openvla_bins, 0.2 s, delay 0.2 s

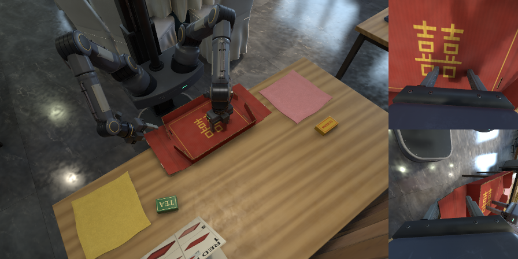R -198 16 1088, 60 10 80, 59 -73 -35, 61. L 118 -19 1095, 8 55 83, 83 -50 24, 70. Base. Camera 1706, -8 -55 -83

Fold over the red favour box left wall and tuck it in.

129 125 124 128 128 128 130 128 128 128 128 128 128 161 128 128 128
